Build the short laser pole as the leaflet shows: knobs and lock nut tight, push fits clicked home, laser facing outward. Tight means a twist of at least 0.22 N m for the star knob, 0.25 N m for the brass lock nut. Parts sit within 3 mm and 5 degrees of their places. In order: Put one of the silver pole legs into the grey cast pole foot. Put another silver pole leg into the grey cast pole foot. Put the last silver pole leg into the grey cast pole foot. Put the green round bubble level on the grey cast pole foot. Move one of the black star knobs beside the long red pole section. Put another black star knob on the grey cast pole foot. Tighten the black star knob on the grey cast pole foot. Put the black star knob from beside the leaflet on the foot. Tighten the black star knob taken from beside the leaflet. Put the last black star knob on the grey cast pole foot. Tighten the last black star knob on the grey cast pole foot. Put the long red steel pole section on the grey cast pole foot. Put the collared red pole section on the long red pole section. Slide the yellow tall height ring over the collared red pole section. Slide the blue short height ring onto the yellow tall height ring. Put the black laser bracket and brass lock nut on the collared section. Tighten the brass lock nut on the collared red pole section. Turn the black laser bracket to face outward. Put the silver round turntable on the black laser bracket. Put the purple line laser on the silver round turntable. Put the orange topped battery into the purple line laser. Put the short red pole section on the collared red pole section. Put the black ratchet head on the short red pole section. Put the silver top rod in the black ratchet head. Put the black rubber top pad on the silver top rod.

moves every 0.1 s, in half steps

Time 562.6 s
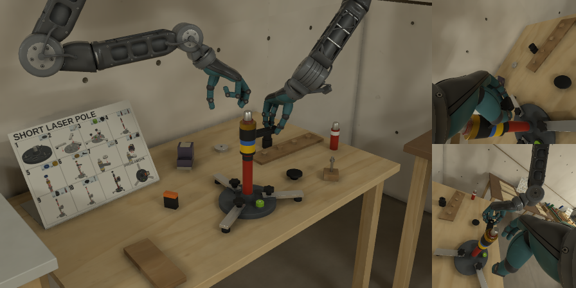C526 R504612559500600500598500518066t515506624i524587625m507587625r490541566e395565522 L540640581473595486547500412025t515475624i523435625m507435625r490460559e607533610

L498498501500496500500
L498500504500494500500
L498500504500492500500r500499499
L497500507500490500500
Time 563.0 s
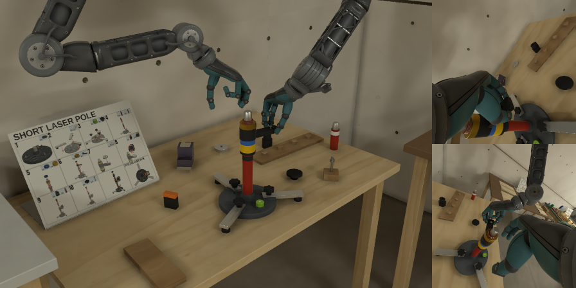C526 R504612559500600500598500518066t515506624i524587625m507587625r490541566e395565522 L540640581474595484552500414025t514476624i524436625m506435625r490458557e607533612

L495500508501490502500
L495500508501492502500r500499499
L496500505500494500500
L496500505500494500500
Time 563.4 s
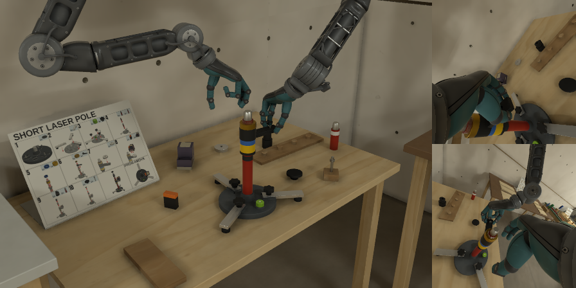C526 R504612559500600500598500518066t515506624i524587625m507587625r490541566e395565522 L539640582475595483556500417025t514476624i524436625m506436625r490457556e607533614

hold
hold
hold
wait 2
R515504509 L498500501500498500500
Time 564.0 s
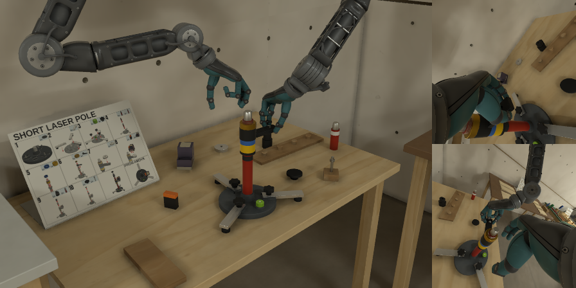C526 R504612559500600500598500518066t515506624i524587625m507587625r490541566e395565522 L539640583475595483557500418025t514476624i524436625m506436625r490457556e607533615

R533506519 L498500504500496500500
R548508531 L498500504500496500500
R553512535
R552526534
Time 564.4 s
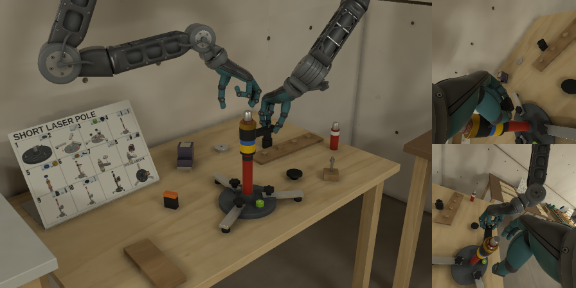C526 R513614565500600500598500518066t515506624i524587625m507587625r490541566e405572529 L538640583475595482559500419025t514476624i524436625m506436625r490457556e607533615

R541544528
R524560520
R511566510
R502556503
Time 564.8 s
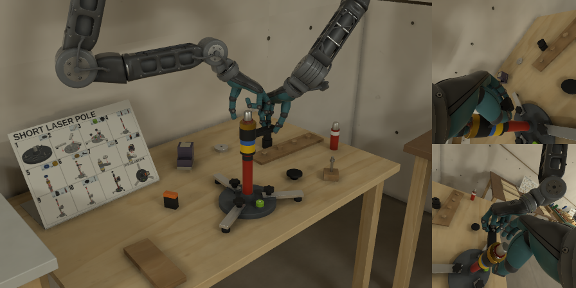C526 R520626570500600500598500518066t515506624i524587625m507587625r490541566e411575533 L538640583475595482559500419025t514476624i524436625m506436625r490457556e607533615

R500540500 L500500500
R498520501
hold
hold
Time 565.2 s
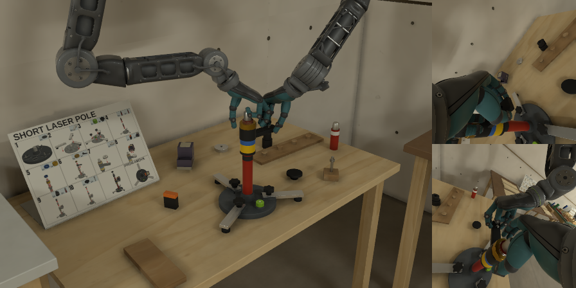C526 R520631570500600500598500518066t515506624i524587625m507587625r490541566e411575534 L538640583475595482559500419025t514476624i524436625m506436625r490457556e607533615

hold
Rt500505500i500494500m499495500
hold
Rt500505500i500494500m500495500
Rt500505500i500495500m500495500
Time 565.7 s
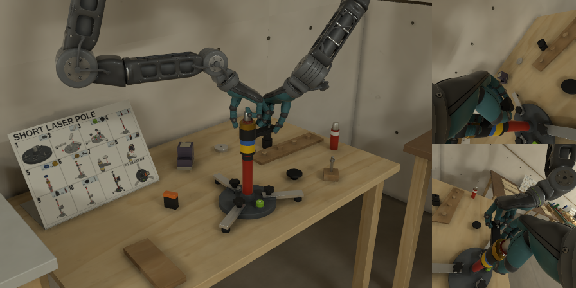C526 R520631570500600500598500518055t515511624i524581625m506582625r490541566e411575534 L538640583475595482559500419025t514476624i524436625m506436625r490457556e607533615

Ri500495500m500495500 Lt503481495
Rt500504500i500495500m500495500
Rt500504500i500495500m500495500
Rt500504500i500495500m500495500
Rt499500500i499500500m501500500
Rt500507499i499497499m500497499r500500499
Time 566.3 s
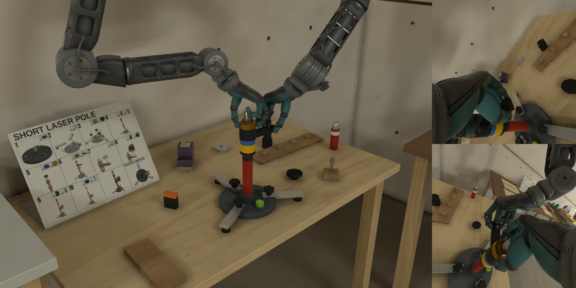C526 R520631570500600500598500518046t515515624i524576625m507577625r490541566e411575534 L538640583475595482559500419025t514476624i524436625m506436625r490457556e607533615

Rt501515498i499493499m500494498r500500497
Rt502520496i499490498m499490497
Rr500500497
Rt501520496i499489498m500489497r500500497
hold
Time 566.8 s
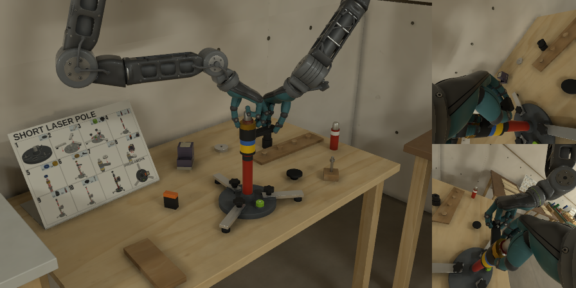C526 R519631570500600500598500518043t515518624i524575625m506576625r490541562e411575534 L538640583475595482559500419025t514476624i524436625m506436625r490457556e607533615

Rr500500497
Rt502520496
R500500500500506500500r500501497
R500500500500512500500
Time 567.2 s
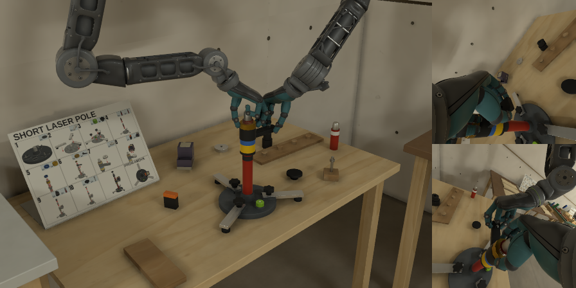C526 R520631570500600500599500517043t515517624i524574625m506576625r490541558e411575534 L538640583475595482559500419025t514476624i524436625m506436625r490457556e607533615

R500500500500516500500
R501500497500518500500r500501498
R499500498500520500500
R499500498497520499500e494498528
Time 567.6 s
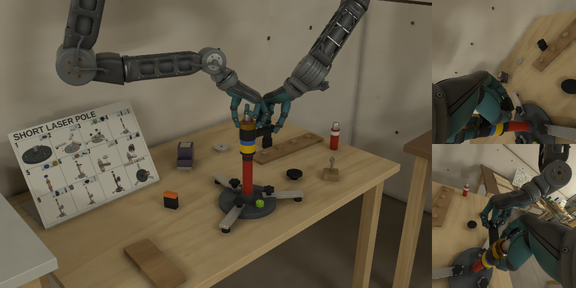C526 R520631570500600501600500504042t513518624i525574625m507576625r490542556e409575540 L538640583475595482559500419025t514476624i524436625m506436625r490457556e607533615

R499500498497516499500t505520496r500501500
R500500500500512500500
R500500500500508500500
R500500500500508500500t507520496i498489498m499490498
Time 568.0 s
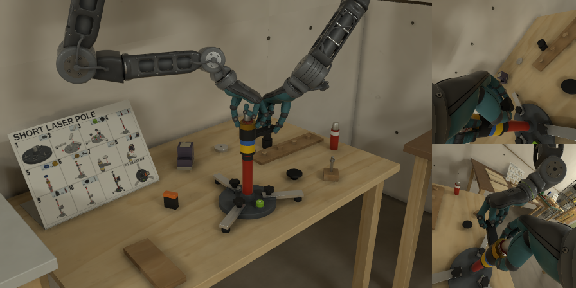C526 R520631570500600500600500495042t513518624i525574625m507575625r490543556e408575544 L538640583475595482559500419025t514476624i524436625m506436625r490457556e607533615

R500500500500508500500
R500500500500506500500
R500500500500506500500
R500500500500508500500
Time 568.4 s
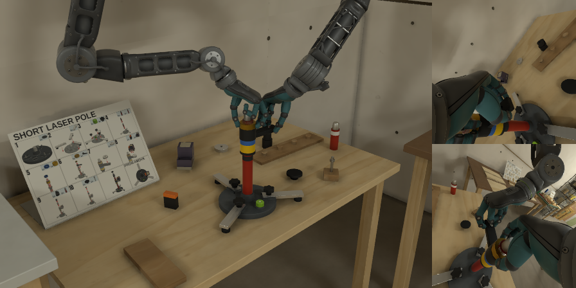C526 R520631569500600500600500491042t513518624i525574625m506575625r490543556e408575546 L538640583475595482559500419025t514476624i524436625m506436625r490457556e607533615

R501500502500508500500t508520496
R501500502500508500500
R500500500500508500500
R500500500500508500500
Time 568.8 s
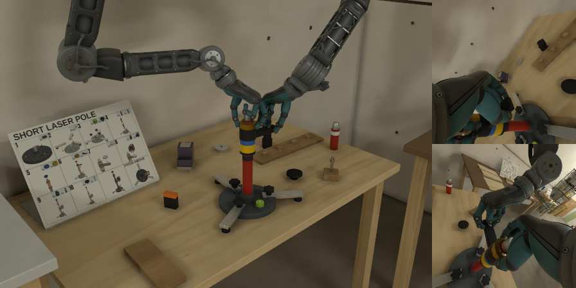C526 R520631569500600500599500486042t513518624i525574625m506575625r490543556e408574548 L538640583475595482559500419025t514476624i524436625m506436625r490457556e607533615

R501500502500508500500
R501500502500508500500t509521496
R498500501500508500500
R498500501500508500500
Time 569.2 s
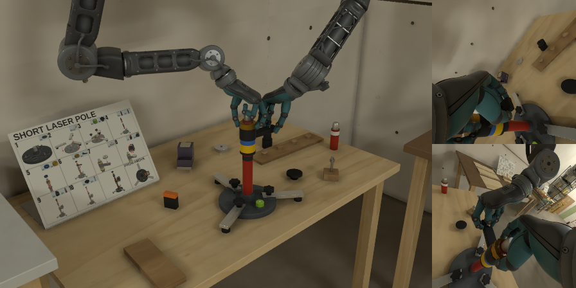C526 R520631569500600500598500481042t513517624i525574625m506574625r490543556e408574551 L538640583475595482559500419025t514476624i524436625m506436625r490457556e607533615

R501500502500508500500
R501500502500508500500t510521496i497489498
R498500501500508500500
R500500500500500500500
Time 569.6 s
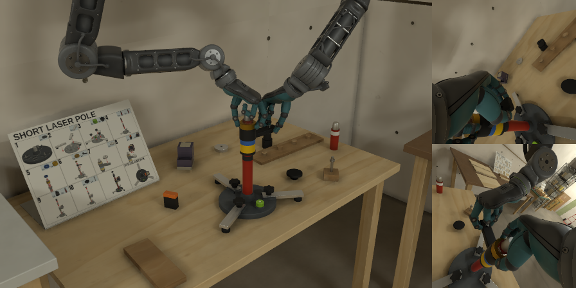C526 R520631569500600500597500477042t513517624i524574625m506574625r490543556e407574553 L538640583475595482559500419025t514476624i524436625m506436625r490457556e607533615

hold
Rt511521496
hold
Lt504481495
Rt509520496m500492498
Rt505510499i499495499m500496499
Rt500499500i500501500m500501500
Rt500498500i500502500m500502500
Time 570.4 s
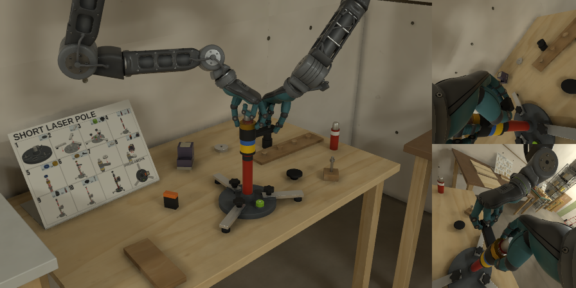C526 R520631569500600500598500479045t514516624i524576625m506575625r490543556e408574552 L538640583475595482559500419025t515476624i524436625m506436625r490457556e607533615

Rt501496500i500504500m500504500
Rt501490500i500512500m500512500r500499503
Rt501490500r500499505
Rt500494500i500507500r500499505
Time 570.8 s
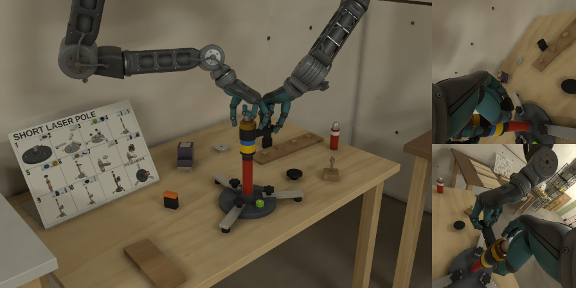C526 R520631569500600500598500478066t515506624i524587625m506586625r490542560e408574552 L538640583475595482559500419025t515476624i524436625m506436625r490457556e607533615

Rt500499500r500499505
Rr500499504
Rr500499504
hold
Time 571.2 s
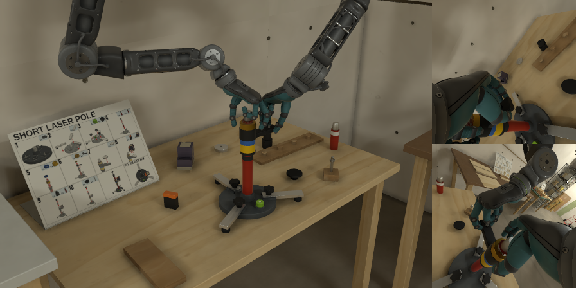C526 R520631569500600500598500478066t515506624i524588625m506587625r490541565e408574552 L538640583475595482559500419025t515476624i524436625m506436625r490457556e607533615

hold
Lt503487497i499506498m500506498
Lt501496499i500502499m500502499
Lt500501500i500499500m500499500
Lt500503500i500496500m500496500
Lt500505500i500493500m500493500r500500501
Lt501517500i500481500m500481500r500502505
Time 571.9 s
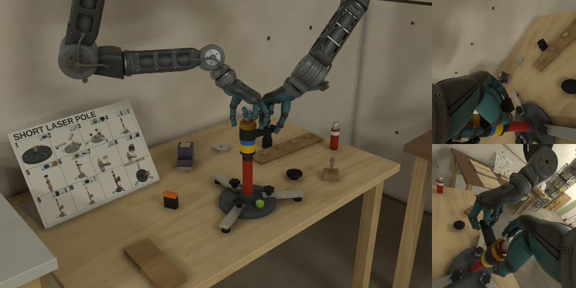C526 R520631569500600500598500478066t515506624i524588625m506587625r490541566e408574552 L538640583475595482559500419036t514481624i524430625m506430626r490457556e607533615

Lt501522500i500475500m500476500r500501505
Lt500515500i500481500r500501505
Lr500501505
Lr500501505
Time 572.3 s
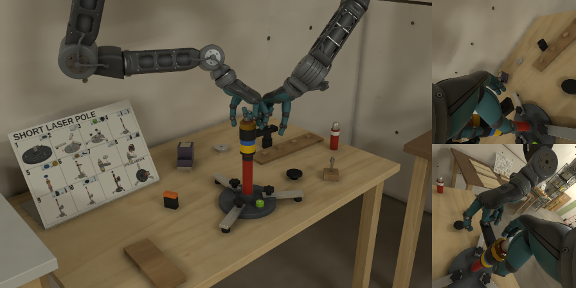C526 R520631569500600500598500478066t515506624i524588625m506587625r490541566e408574552 L538640583475595482559500419076t515499625i524408626m506408625r490459563e607533615

hold
hold
R498478501 L507482512502500496500
R494452501500502500500 L511464529506498491500
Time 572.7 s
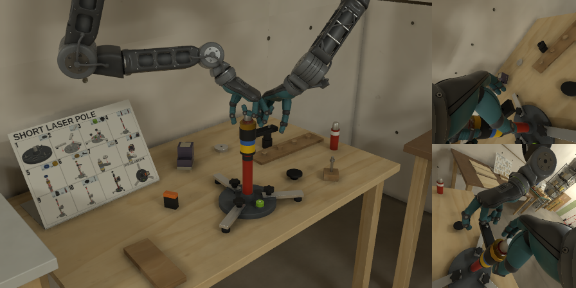C526 R519628569500600500597500478066t515506624i524588625m506587625r490541566e407574552 L539638585477596484559500419077t514499625i524408626m506408625r490460566e608532616

R482432502500504500500 L504464556509496488500e511482548
R466426498501504502500 L492478578512494485500e504494556
R437448497501506502500 L478494589510494486500e495506557
R414476495500508500500 L471506586510494489500e489514554
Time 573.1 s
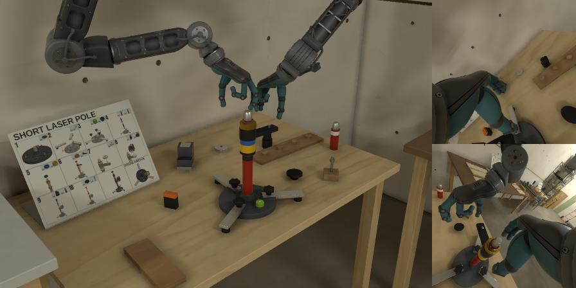C526 R509615569500600500596500474066t515506624i524588625m506587625r490541566e399570553 L537634602487599490562500422077t514499625i524408626m506408625r490460566e609530627

R404500496500508500500 L464520586508492490500e485522547
R406516497500508500500 L463530584506492491500e480528548
R415538496500506500500 L462538583506492494500e478532540
R422556496498506501500 L460542579505492497500
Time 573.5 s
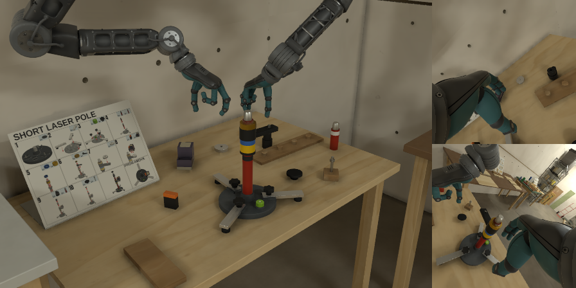C526 R489621568500600501595500469066t515506624i524588625m506587625r490541566e382558548 L529641621493600494567500426077t514499625i524408626m506408625r490460566e605535638

R431566496498506501500 L458546573505494497500
R435570498500504500500 L456550570502494496500e470540521
R435572498500504500500 L453550569502492496500e465540531
R437574497500504500500 L456548572503492498500e465538527
